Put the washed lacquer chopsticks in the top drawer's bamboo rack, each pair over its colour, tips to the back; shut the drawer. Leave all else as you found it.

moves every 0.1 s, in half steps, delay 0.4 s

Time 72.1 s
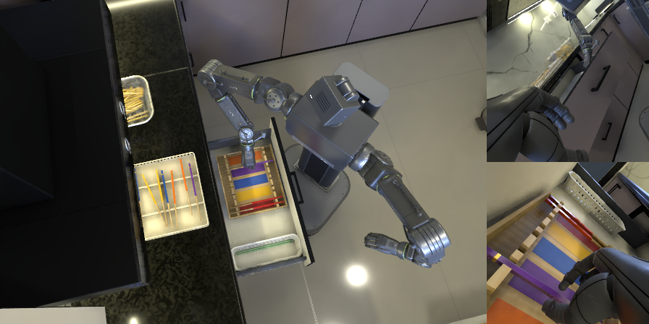C571 R502954405498600500508500400007t523522604i518554606m504529564r493528554l483530550e464858467 L623907308469594514585534459036t513485605i518437605m503436606r490436602l477434592e631805295

R501488503
R501474503
R495450506500498500500
R487432514497494501500
R468416531496486500500
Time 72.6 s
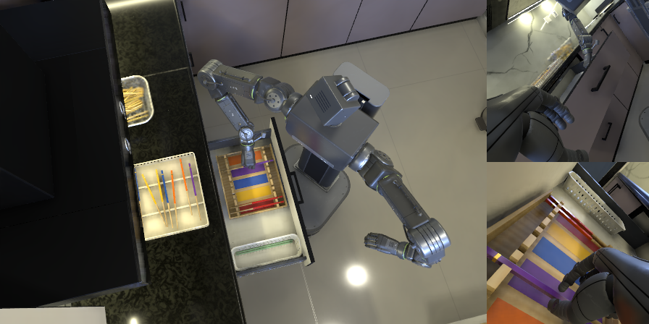C571 R502954405498600500508500400001t519527605i518552606m504529564r493528554l483530550e464858467 L623907308469594514585534459036t513485605i518437605m503436606r490436602l477434592e631805295

R452408551493476501500
R439404566489468499500
R432404572483462499500
R426404576477458494500e550364536
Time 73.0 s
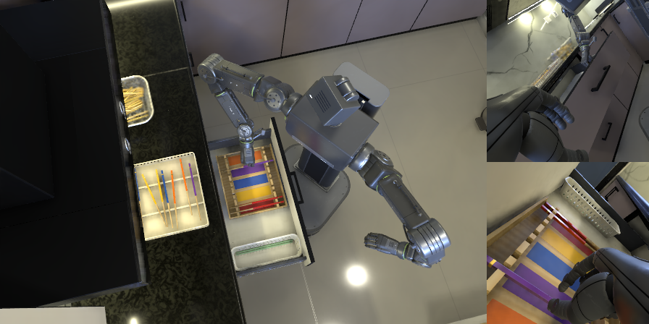C571 R500946406498600499510500400001t519527605i518552606m504529564r493528554l483530550e465853470 L623907308469594514585534459036t513485605i518437605m503436606r490436602l477434592e631805295

R423404577474458490500
R422406579474460486500
R423412577473464483500
R428422570475470482500
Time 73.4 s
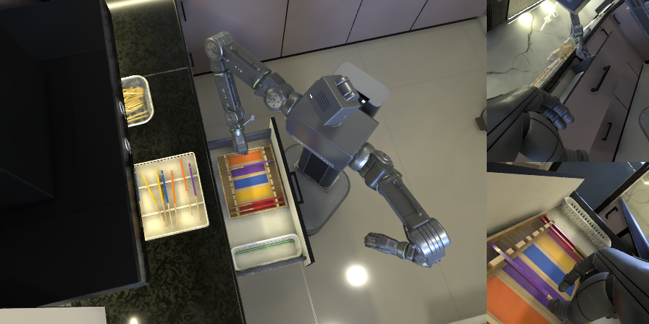C571 R491932416499600493526494404001t519527605i518552606m504529564r493528554l483530550e473834483 L623907308469594514585534459036t513485605i518437605m503436606r490436602l477434592e631805295

R438432559479476484500
R452446546483482488500
R466460535489486491500
R481476522
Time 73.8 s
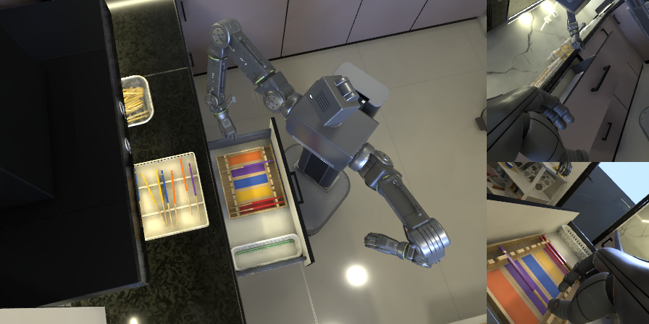C571 R479918427509598480544478413001t519527605i518552606m504529564r493528554l483530550e480817486 L623907308469594514585534459036t513485605i518437605m503436606r490436602l477434592e631805295

R490488513
R496494505498498499500
R499498502
hold
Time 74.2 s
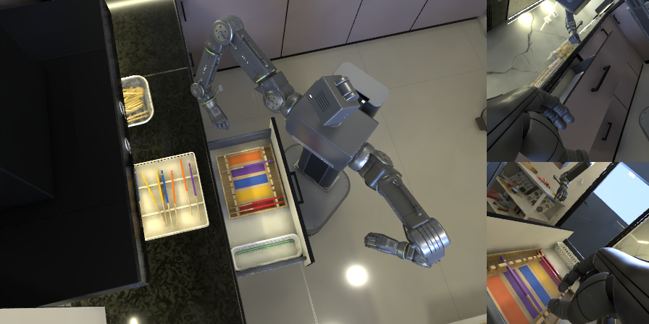C571 R472909433517595472551467420001t519527605i518552606m504529564r493528554l483530550e482814486 L623906308469594514585534459036t513485605i518437605m503436606r490436602l477434592e631805295

hold
hold
hold
B500498498
B500490493
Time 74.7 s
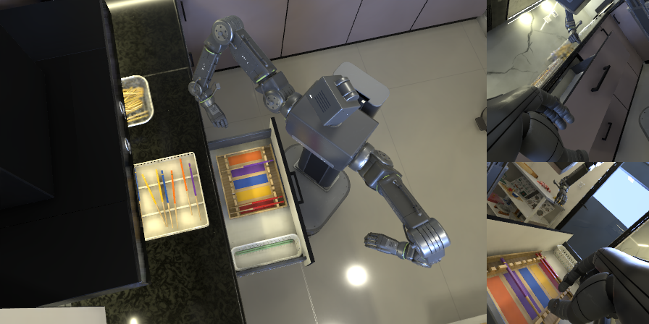C571 R471908434518594472552466422001t519527605i518552606m504529564r493528554l483530550e482814486 L623906308469594514585534459036t513485605i518437605m503436606r490436602l477434592e631805295

B500479486
B499468478
B499459470
B499450464
B498443459
B497437456
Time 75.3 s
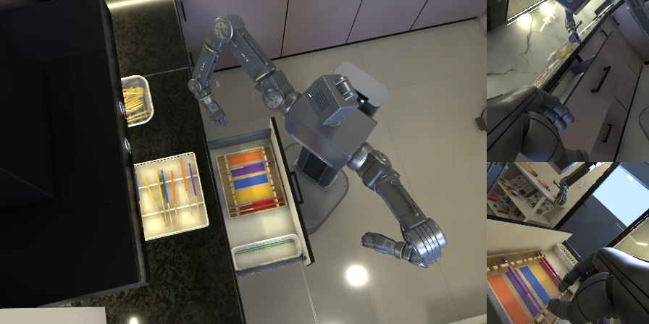C571 R470908436518594472551467421001t519527605i518552606m504529564r493528554l483530550e481814491 L620907308469594515584534458036t513485605i518437605m503436606r490436602l477434592e625805297

B497434453
B497432452
B497433452
B497435453
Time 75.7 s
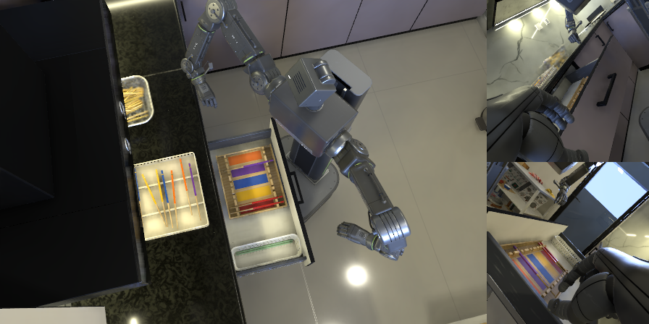C571 R458908463515594470542466416001t519527605i518552606m504529564r493528554l483530550e475814514 L593907319471594518579534450036t513485605i518437605m503436606r490436602l477434592e600805306

B498439456
R504498499500500500500 B498445461
B499453467
B499462473
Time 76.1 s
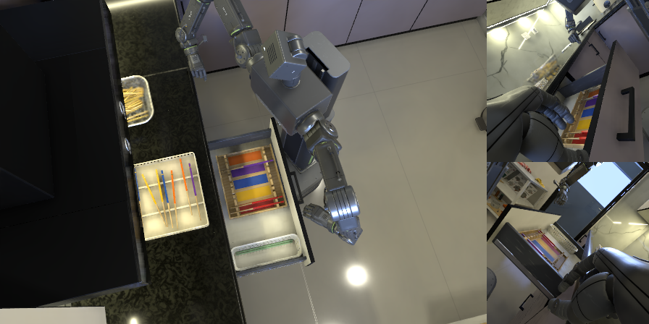C571 R446908499511594468530466411001t519527605i518552606m504529564r493528554l483530550e470814547 L561906338474594522572534439036t513485605i518437605m503436606r490436602l477434592e566805324

B499472480
B499483488
hold
hold
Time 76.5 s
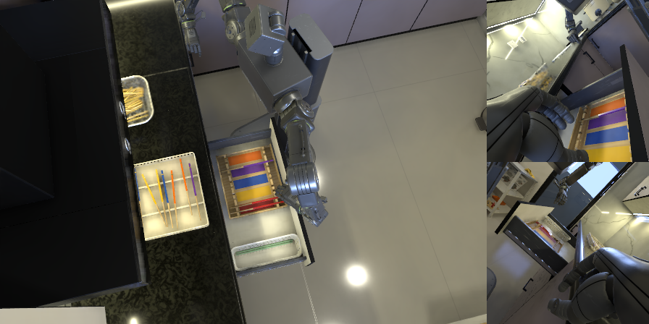C571 R441909530507594466520466408001t519527605i518552606m504529564r493528554l483530550e470814574 L536906357477594524564534431036t513485605i518437605m503436606r490436602l477434592e539805342

hold
hold
hold
hold
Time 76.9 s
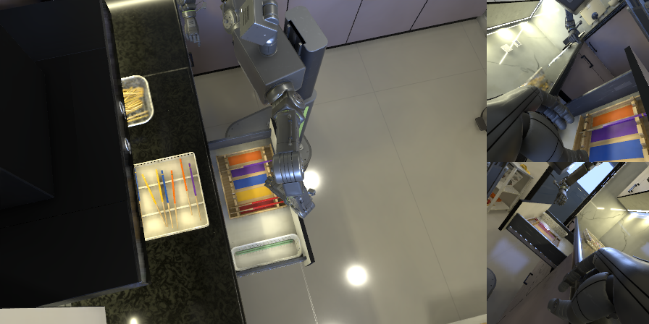C571 R440909541506594466516466407001t519527605i518552606m504529564r493528554l483530550e471814584 L528906365478594525561534429036t513485605i518437605m503436606r490436602l477434592e531805349

hold
R502498500
hold
hold
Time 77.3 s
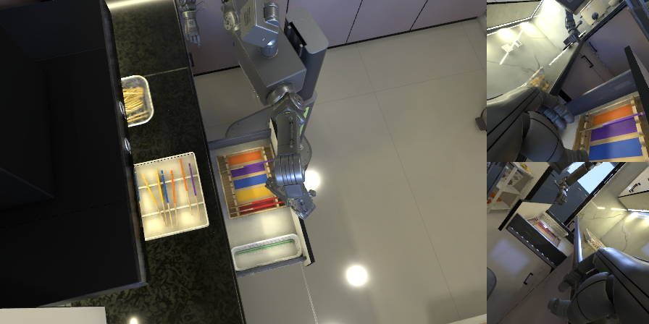C571 R440908540506594467516466407001t519527605i518552606m504529564r493528554l483530550e471814584 L529907364477594525561534429036t513485605i518437605m503436606r490436602l477434592e531805349

hold
L494502504500496502500t500495500i500504500m500505500r500504500l500505500
L484504506500492504500t500494500i500505500m500506500r500505500l500506500
L468508513498484508500i500505500m500506500r500505500l500506500
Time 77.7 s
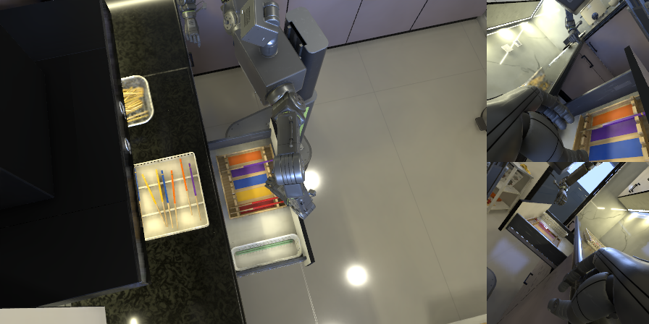C571 R440908540506594466516466407001t519527605i518552606m504529564r493528554l483530550e471814584 L529906364477594525561534429036t513485605i518437605m503436606r490436602l477434592e531805349

L452510519498476512500t500495499m500502499r500504500
L433516529496468516500t501486496i500507498m501504498r500502500
L419518532496460520500t500496499i500502499m500502499
L407520536496456522500t500493498i500504499m500503500
L399518536496452524500t499507502i500497501m500499501
